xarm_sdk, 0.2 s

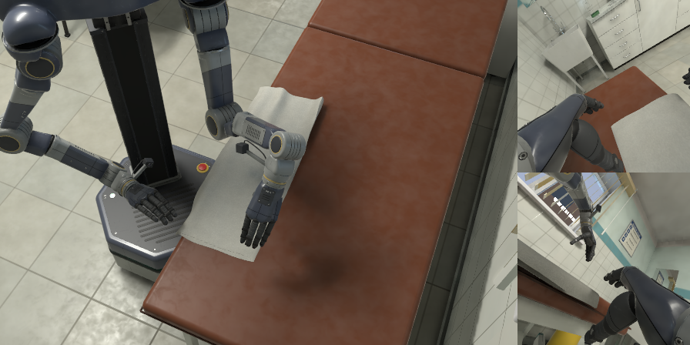R 369 -28 694, 80 38 -47, 42 19 88, 96, tips 15 -10 123, 21 104 125, 4 105 125, -13 104 122, -28 103 103. L 534 168 818, -9 -10 -99, -74 67 0, 96, tips 15 12 123, 21 -104 125, 4 -106 125, -12 -107 122, -28 -104 102. Camera 1214 -85 2073, -53 21 -82, 36 93 0
right.set_servo_cartesian([368.9, -27.7, 693.6, 117.8, -0.2, 115.1])
right.set_gripper_position(850)
right.move_thumb(14.7, -10.4, 123.5)
right.move_index(20.9, 104.0, 124.7)
right.move_middle(3.6, 104.5, 125.0)
right.move_ring(-12.8, 104.3, 121.9)
right.move_little(-28.2, 103.1, 102.8)
left.set_servo_cartesian([533.8, 168.2, 818.0, 179.9, -8.0, -132.0])
left.set_gripper_position(850)
left.move_thumb(15.3, 11.8, 122.8)
left.move_index(20.9, -103.7, 124.9)
left.move_middle(3.9, -106.4, 125.3)
left.move_ring(-12.4, -106.9, 121.7)
left.move_little(-28.4, -104.3, 102.3)

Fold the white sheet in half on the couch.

right.set_servo_cartesian([367.4, -31.4, 683.2, 117.7, -0.1, 115.1])
right.move_thumb(14.8, -10.6, 124.0)
right.move_index(20.9, 104.2, 124.7)
right.move_middle(3.7, 104.7, 125.0)
right.move_ring(-12.7, 104.5, 121.8)
right.move_little(-28.3, 103.5, 103.4)
left.set_servo_cartesian([533.6, 163.8, 786.4, 179.9, -8.0, -132.5])
left.move_thumb(15.2, 11.2, 123.5)
left.move_index(20.8, -104.7, 124.3)
left.move_middle(3.9, -106.0, 125.2)
left.move_ring(-12.3, -107.2, 121.5)
left.move_little(-28.1, -104.1, 102.6)
